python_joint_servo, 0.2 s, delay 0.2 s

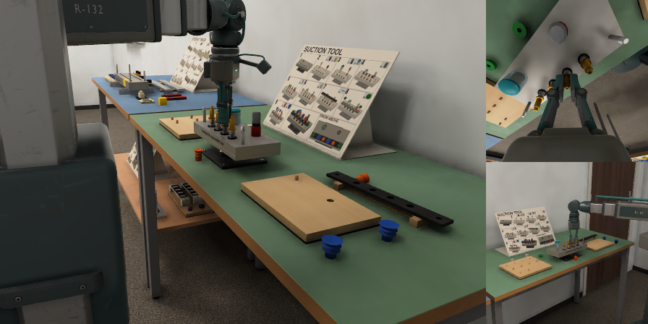R joints 53 91 55 55 0 -91 71, 389 -456 912, 0 0 -100, -82 57 0, 11. Torso joints 638. Base. Camera -490 -168 1109, 89 -34 -32, -35 -94 2
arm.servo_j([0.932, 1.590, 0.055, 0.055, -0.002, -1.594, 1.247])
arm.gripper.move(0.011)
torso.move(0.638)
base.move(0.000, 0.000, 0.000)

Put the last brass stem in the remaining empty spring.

arm.gripper.move(0.026)
